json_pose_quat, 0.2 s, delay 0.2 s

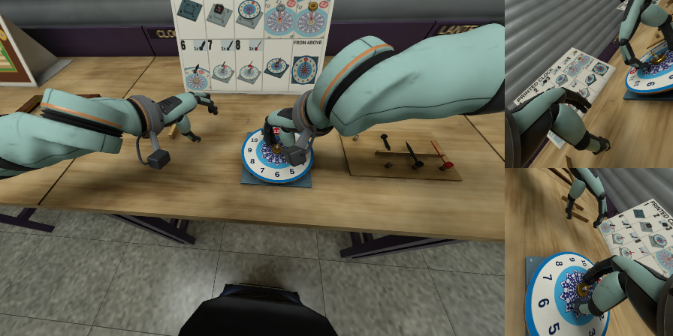R 510 -12 42, 0 -1 -100, 78 62 0, 36, tips 13 14 104, 20 62 105, 6 62 105. L 550 154 62, 36 -19 -91, -82 41 -41, 60, tips 13 -3 104, 18 -75 105, 4 -75 105. Base. Camera 274 9 325, 53 8 -84, 10 -99 -4
{"right": {"position": [0.510, -0.012, 0.042], "rotation": [0.003, 0.434, 0.901, -0.003], "gripper": 0.036, "thumb": [0.013, 0.014, 0.104], "index": [0.020, 0.062, 0.105], "middle": [0.006, 0.062, 0.105]}, "left": {"position": [0.550, 0.154, 0.062], "rotation": [0.106, -0.512, 0.834, -0.178], "gripper": 0.060, "thumb": [0.013, -0.003, 0.104], "index": [0.018, -0.075, 0.105], "middle": [0.004, -0.075, 0.105]}, "base": [0.000, 0.000, 0.000]}

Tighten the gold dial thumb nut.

{"right": {"position": [0.509, -0.011, 0.041], "rotation": [0.000, 0.421, 0.907, 0.000], "gripper": 0.032, "thumb": [0.013, 0.016, 0.104], "index": [0.019, 0.062, 0.105]}, "left": {"index": [0.018, -0.076, 0.105], "middle": [0.004, -0.074, 0.105]}}
